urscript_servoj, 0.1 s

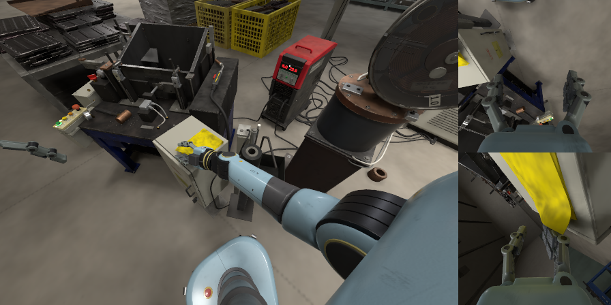R joints 1 -9 60 -81 19 8, 512 -73 870, 85 39 -36, -51 42 -75, 32. L joints 26 0 86 0 -112 0, 502 241 1033, 0 0 -100, 0 100 0, 104. Torso joints 667. Camera 132 -40 1336, 48 -32 -82, -55 -84 0
servoj([0.0141, -0.1510, 1.0491, -1.4055, 0.3378, 0.1459]) # right
rq_move(175) # right
servoj([0.4475, -0.0005, 1.5020, -0.0007, -1.9514, -0.0004]) # left
rq_move(0) # left
set_torso([0.667])

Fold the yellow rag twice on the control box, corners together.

servoj([-0.0623, -0.1461, 1.2086, -1.6447, 0.3445, 0.3461]) # right
servoj([0.4501, -0.0007, 1.4967, -0.0013, -1.9490, -0.0004]) # left
